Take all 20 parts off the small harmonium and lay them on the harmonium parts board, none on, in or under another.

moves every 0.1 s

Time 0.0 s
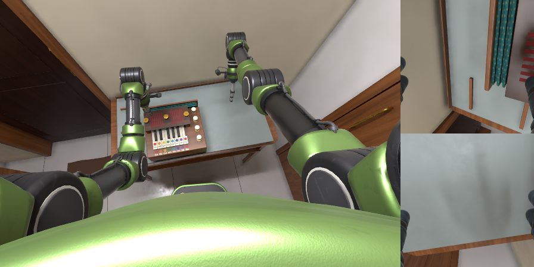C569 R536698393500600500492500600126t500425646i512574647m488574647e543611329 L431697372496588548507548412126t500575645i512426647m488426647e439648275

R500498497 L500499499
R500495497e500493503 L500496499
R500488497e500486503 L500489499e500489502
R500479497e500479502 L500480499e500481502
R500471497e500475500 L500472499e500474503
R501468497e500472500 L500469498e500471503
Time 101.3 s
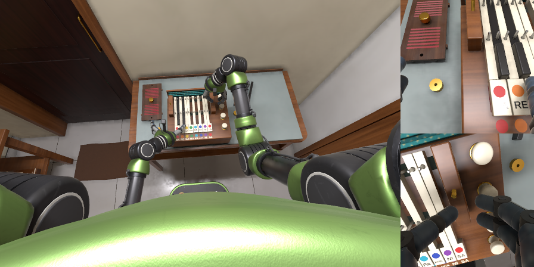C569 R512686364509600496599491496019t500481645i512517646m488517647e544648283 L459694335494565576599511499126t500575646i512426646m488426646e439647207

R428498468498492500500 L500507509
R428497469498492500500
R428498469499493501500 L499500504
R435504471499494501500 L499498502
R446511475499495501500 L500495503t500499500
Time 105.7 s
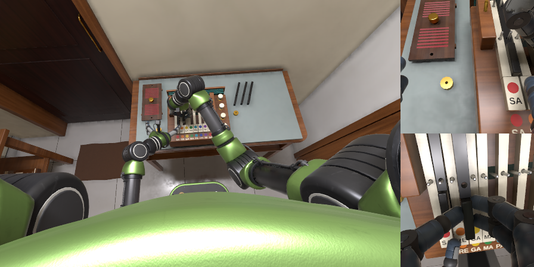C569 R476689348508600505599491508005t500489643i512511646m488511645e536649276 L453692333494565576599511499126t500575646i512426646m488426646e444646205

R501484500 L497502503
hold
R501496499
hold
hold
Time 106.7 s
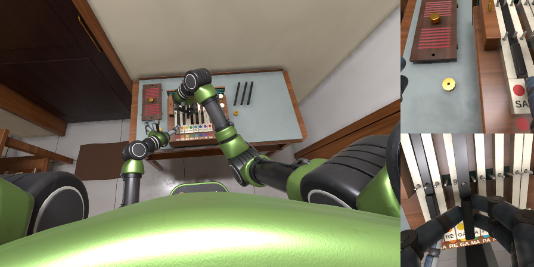C569 R484684351509600502599491505005t500489643i512511646m488511645e537649277 L452692334494565576599511499126t500575646i512426646m488426646e444646206

R563494527500508500500i500484493
R567494528500508500500t500516492
R568495528500508499500m500485493
R569496527500509499500t500516493i500485493m500485494
R568498527500509499500
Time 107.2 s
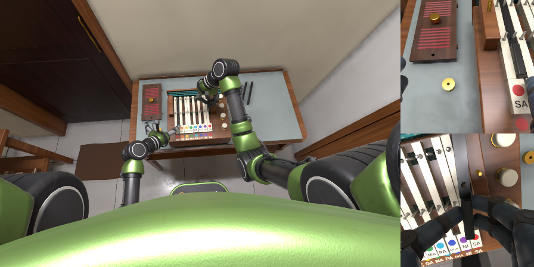C569 R507683361509600501600492495006t500488643i512511646m488511645e543649280 L452692334494565576599511499126t500575646i512426646m488426646e444646205

R568500527500509499500
R568503527500509500500
R568504525500508500500
R569503525500508500500
R569503525500508499500
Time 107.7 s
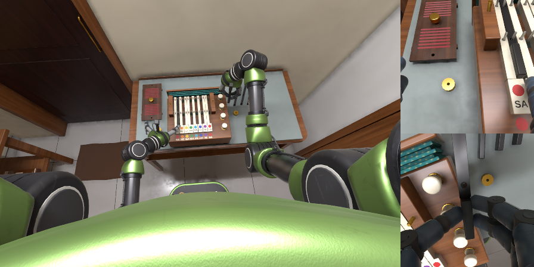C569 R535684373508600500598492483006t500488643i512511646m488511646e550648285 L452692334494565576599511499126t500575646i512426646m488426646e444646205

R568508526500508499500
R565516527500507499500
R562525526500505499500
R559533524500504499500
R555539523
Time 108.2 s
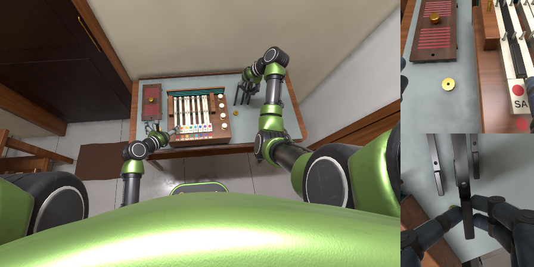C569 R560692383509600498596491475006t500488643i512511646m488511646e557644294 L452692334494565576599511499126t500575646i512426646m488426646e444646205

R551544524
R547549522
R542551519
R531551512501500500500
R518547506
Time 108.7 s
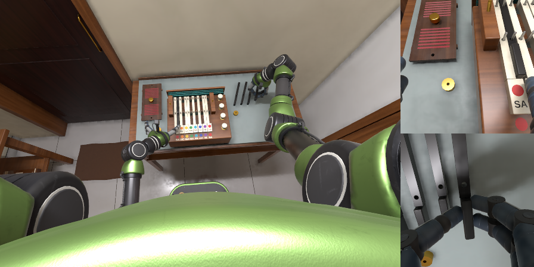C569 R576712391509600498596491474006t500488643i512511646m488511646e566636305 L452692333494565576599511499126t500575646i512426646m488426646e444646205

R509535501
R503522498
R500511498
hold
R499501499
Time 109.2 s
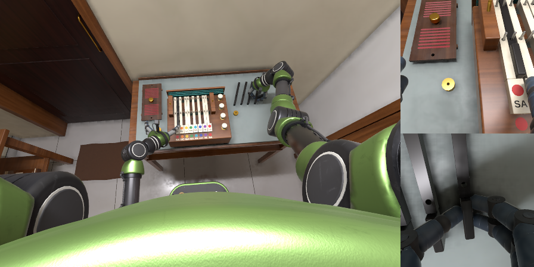C569 R578719391509600498596491474006t500488643i512511646m488511646e568632309 L452692333494565576599511499126t500575646i512426646m488426646e444646205

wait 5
R499499498
hold
hold
hold
hold
Rt500508497i500492497m500492497
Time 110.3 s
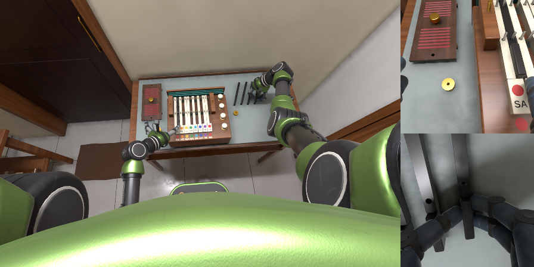C569 R577720391509600498596491474006t500488643i512511646m488511646e567633309 L452692333494565576599511499126t500575646i512426646m488426646e444646205

Rt500499500i500499500m500499500
Rt500499500i500502500m500501500
Rt500498500i500503500m500503500
Rt500498500
hold
hold
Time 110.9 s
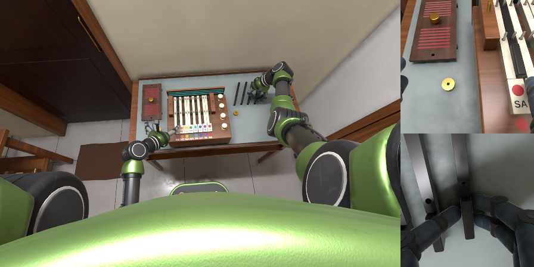C569 R577720391509600498596491474012t500485644i512514646m488514646e567633309 L452692333494565576599511499126t500575646i512426646m488426646e444646205

Ri500502500m500502500
hold
R500497500i500501500m500501500
R500493500
R500486500m500501500
R498476499t500499500i500501500
R495463497t500498501i500502500m500502500
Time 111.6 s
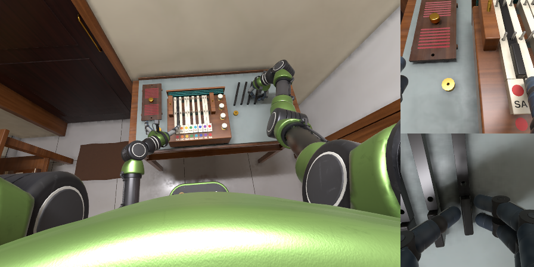C569 R578717391509600499596491474014t500484644i512516646m488516646e567634308 L452692333494565576599511499126t500575646i512426646m488426646e444646205

R484455492500499500500t500498501
R470453486499497500500t500498501
R456455481499496500500i500501501
R449457477499495500500
R444459476498495500500
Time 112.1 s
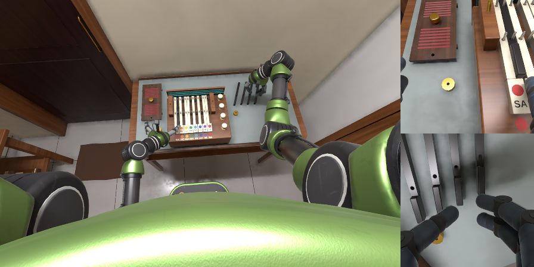C569 R567700387509600499597491477019t500482645i512518647m488518646e561641299 L452692333494565576599511499126t500575646i512426646m488426646e444646205

R442462475498494500500
R439468474498494500500
R436475473498494500500
R433484472498494501500
R432491472498494501500
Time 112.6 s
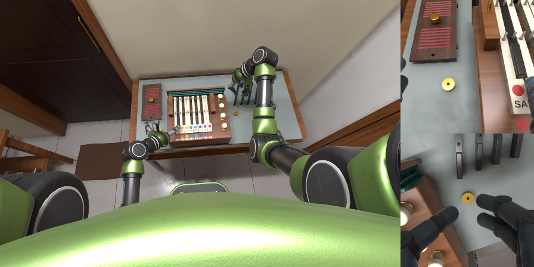C569 R543688377509600498598490485019t500482645i512518647m488518646e553645291 L452692334494565576599511499126t500575646i512426646m488426646e444646205

R432496470498494501500
R432498469499494500500
R431498468499494500500
R431498468499494501500
R431498469499493501500 L500503501
